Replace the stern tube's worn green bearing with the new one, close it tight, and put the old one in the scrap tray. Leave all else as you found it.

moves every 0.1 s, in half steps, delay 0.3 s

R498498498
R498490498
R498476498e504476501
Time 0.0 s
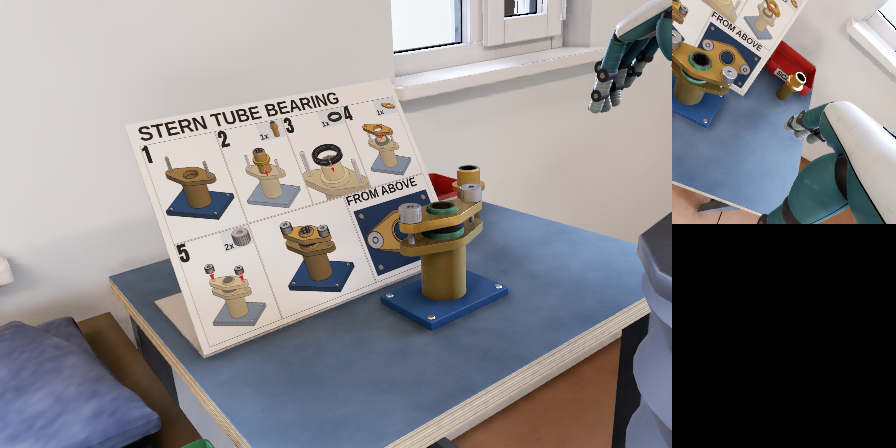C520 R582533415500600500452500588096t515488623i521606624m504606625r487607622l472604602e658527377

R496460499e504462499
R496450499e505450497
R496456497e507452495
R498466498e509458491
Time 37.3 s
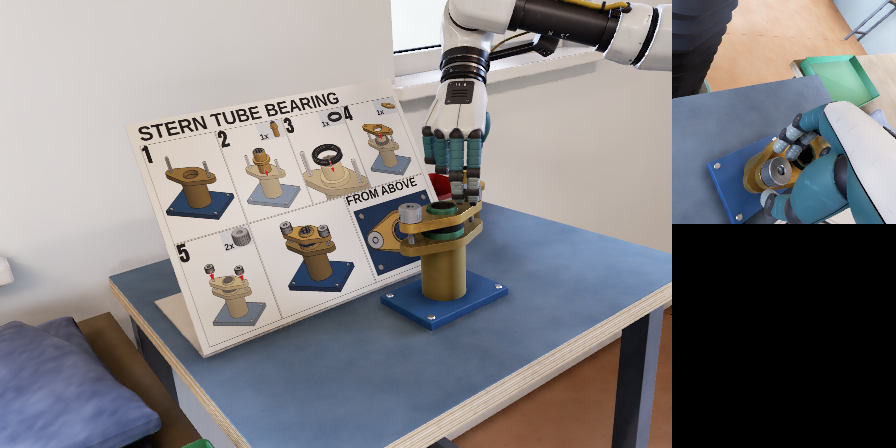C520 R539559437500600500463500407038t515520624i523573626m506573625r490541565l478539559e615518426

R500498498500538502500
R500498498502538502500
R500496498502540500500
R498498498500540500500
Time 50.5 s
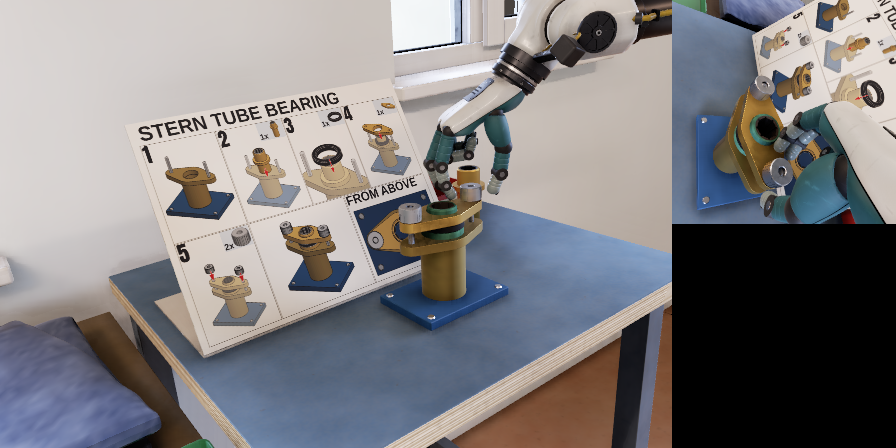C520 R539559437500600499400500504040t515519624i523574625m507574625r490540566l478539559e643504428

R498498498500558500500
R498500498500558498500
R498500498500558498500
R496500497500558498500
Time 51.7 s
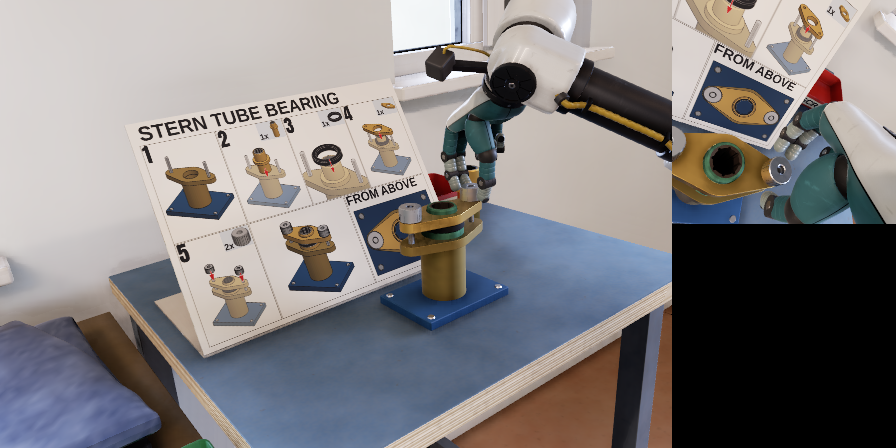C520 R539559437499600500469500595040t515519624i523574625m507574625r490540566l478539559e610545379

R498498498500534498500
hold
hold
hold
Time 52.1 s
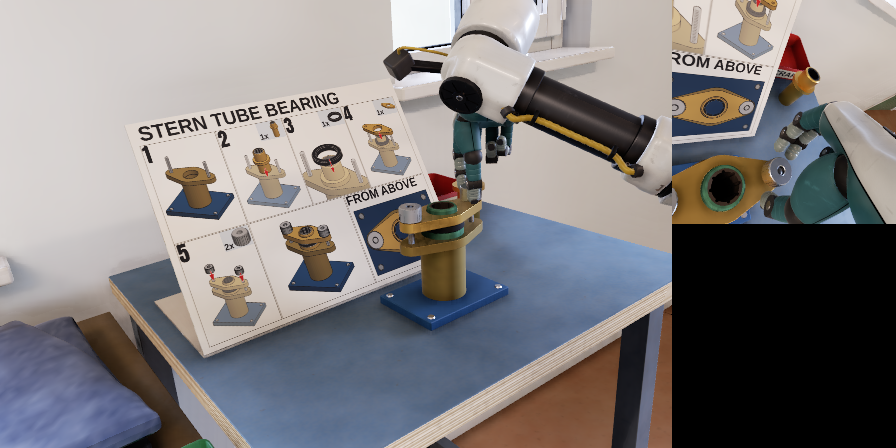C520 R539559437499600500510500599040t515519624i523574625m507574625r490540566l478539559e598545375

hold
R498500498t500505500i500496500m500495500
R498502498
R498498498t500505500i500496500m500495500
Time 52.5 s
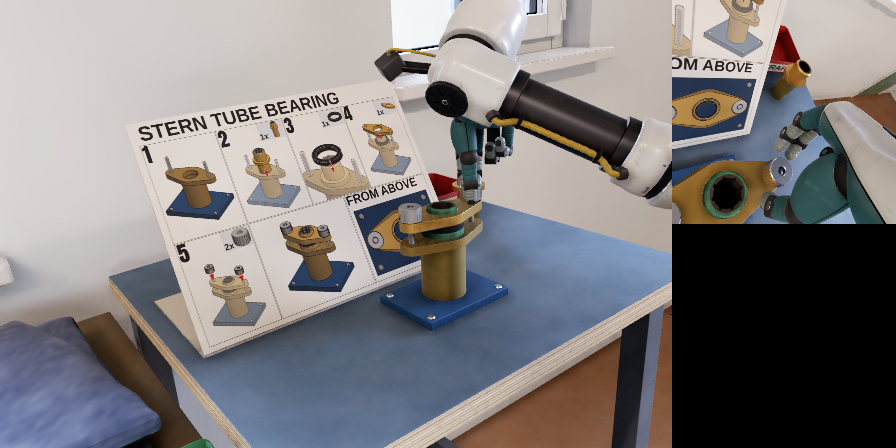C520 R539559437500600500520500598040t515519624i523574625m507574625r490540566l478539559e596545375

R501494496t500504500i500496500m500495500
Rt500504500m500495500
R500496498t500504500i500497500m500495500
Rt500504500i500497500m500499499
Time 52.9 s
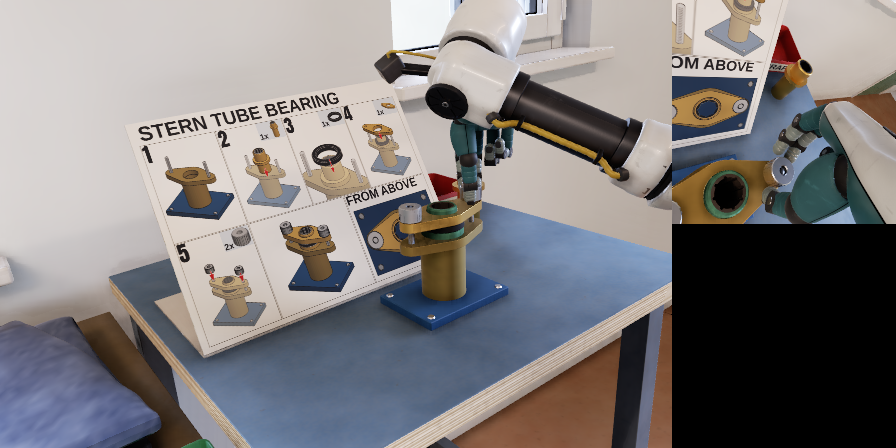C520 R539559437500600500520500598031t515524624i523570625m507569625r490540566l478539559e596545375

R498496498t500504500i500497500
R498496498500498500500t500499500i500497501
R498500498500484500500t500501500i500501500
R500502498500470500500t501508498i500498499m499496499r500500499
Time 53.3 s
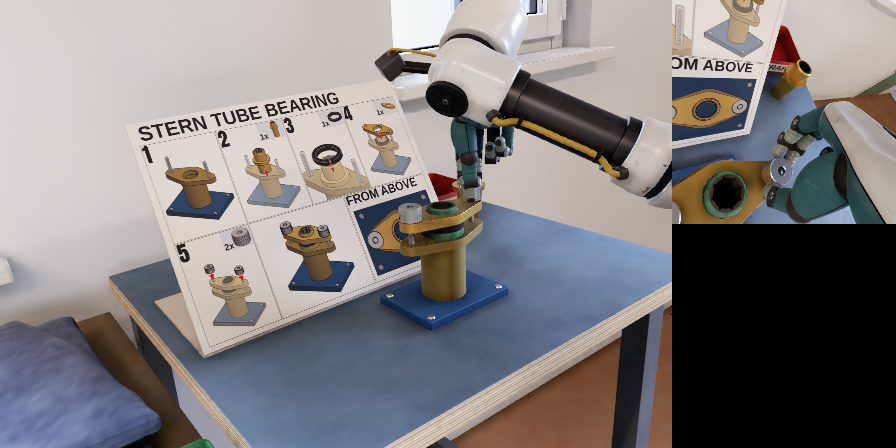C520 R539559437500600500520500598023t515527624i523566625m507565626r490540566l478539559e596545375

R500500498500462500500t501515496i499495498m499493498r500500497l501500497
R500498498500460500500t501517495i499493498m499491497
R500496498500460500500i499493498r500500497
R500496498502462500500t500516495r500500497l501501498
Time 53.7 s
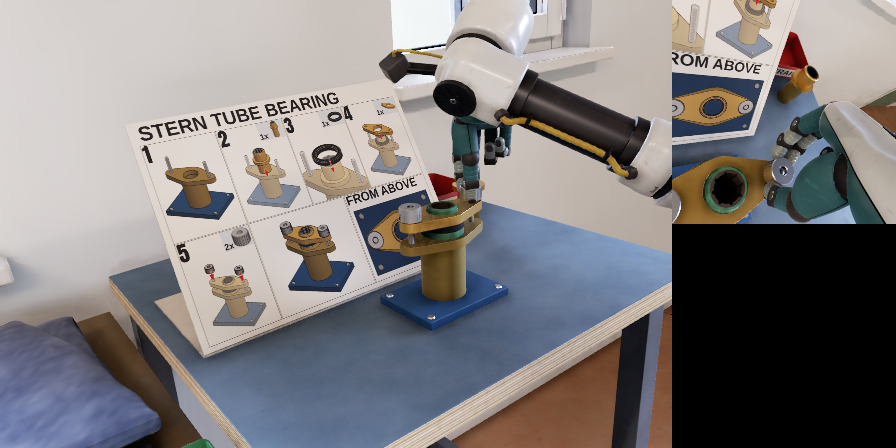C520 R539559437500600500509500600022t515528624i524565625m506566625r490540566l478539559e599545375

R500498500502462500500t499516495r500500497l501501498
R500496500500460500500r500500497l500500498
R500496498500460500500r500500497l500500498
R500498498500460502500
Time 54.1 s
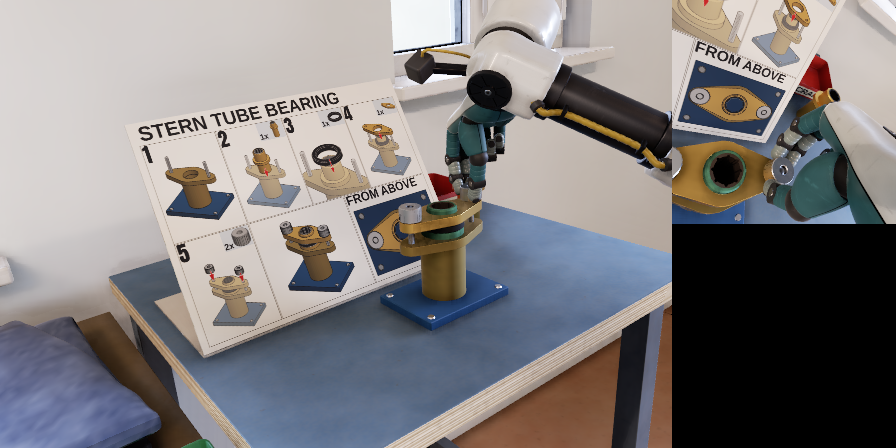C520 R539559437500600500481500598019t517530624i523564625m505565625r490540562l479539556e607545378

R500498498500460502500t498516495r500501498l500501498
R500496498500462500500
R498496500500462500500
R498496500500462500500m501492497r499501499l500501499
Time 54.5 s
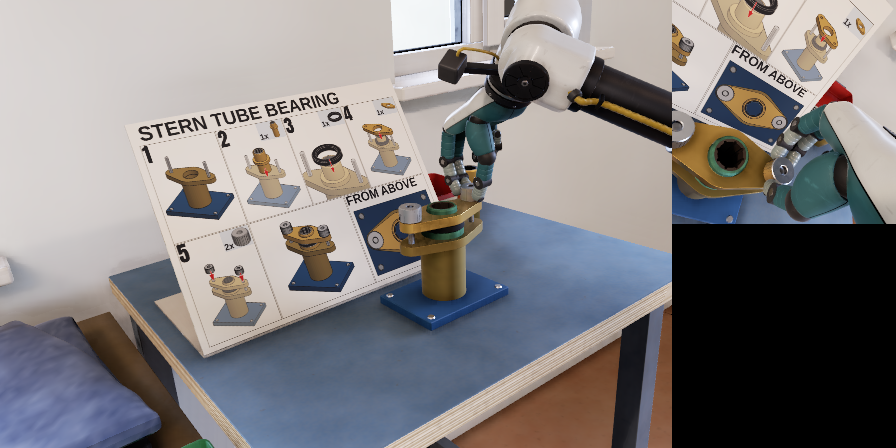C520 R539559437500600500454500589019t516530624i523564625m505564625r490540559l479540553e617543385

R498496500500460500500
R498496500500460500500
R498496500500460500500t497516495r500501499
R498498500500460500500
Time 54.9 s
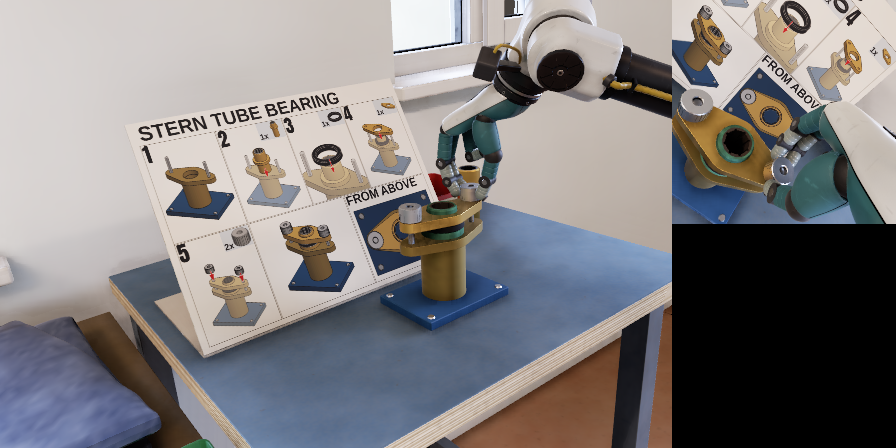C520 R539559437500600500434500575019t516530624i523564625m505564625r491541557l479541552e628538395

R498498500500462502500
R498496500498462502500
R498496500498462500500
R496496499500462500500
